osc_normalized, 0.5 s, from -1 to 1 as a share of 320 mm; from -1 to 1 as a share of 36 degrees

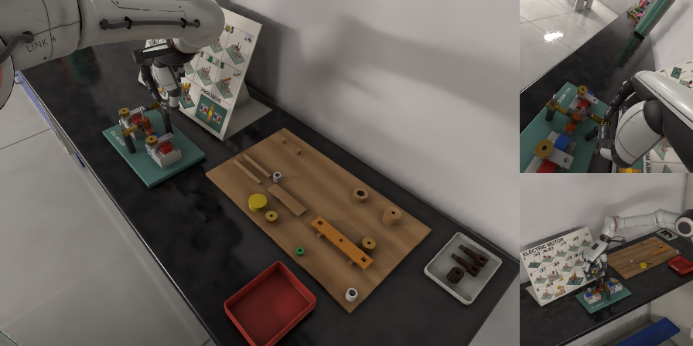R 727 184 104, -7 8 -99, 37 93 5, 4, tips 25 47 155, 26 81 157, 9 64 89, -15 61 80, -31 59 72. Base. Camera 216 -368 606, 60 33 -73, 47 -88 -1

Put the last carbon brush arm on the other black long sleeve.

[0.002, 0.000, -0.025, -0.017, -0.046, 0.000, 1.00, 0.000, 0.000, 0.000, 0.000, 0.000, 0.000, 0.000, 0.000, 0.000, 0.000, 0.000, 0.000, 0.000, 0.000, 0.000, 0.000, 0.000, 0.000]
